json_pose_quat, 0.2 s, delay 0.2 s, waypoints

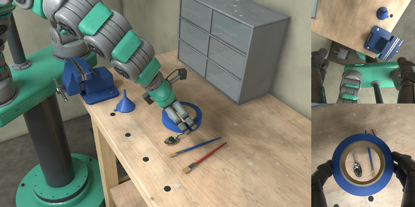R 792 -99 124, 34 41 -84, 77 -63 1, 104, tips 0 -62 146, 12 59 147, -12 58 147. L 426 95 343, 0 0 -100, -11 -99 0, 126, tips 0 75 145, 12 -74 147, -12 -74 147. Camera 1079 -703 664, -42 68 -60, 85 52 0
{"right": {"position": [0.792, -0.099, 0.124], "rotation": [0.117, -0.868, -0.411, -0.254], "gripper": 0.104, "thumb": [0.000, -0.062, 0.146], "index": [0.012, 0.059, 0.147], "middle": [-0.012, 0.058, 0.147]}, "left": {"position": [0.426, 0.095, 0.343], "rotation": [0.001, 0.999, -0.055, -0.001], "gripper": 0.126, "thumb": [0.000, 0.075, 0.145], "index": [0.012, -0.074, 0.147], "middle": [-0.012, -0.074, 0.147]}}

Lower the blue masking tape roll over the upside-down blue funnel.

{"right": {"position": [0.718, -0.078, 0.124], "rotation": [0.156, -0.793, -0.543, -0.228], "gripper": 0.089, "thumb": [0.000, -0.048, 0.148], "index": [0.012, 0.047, 0.148], "middle": [-0.012, 0.048, 0.147]}, "left": {"rotation": [0.000, 0.999, -0.055, 0.000]}}
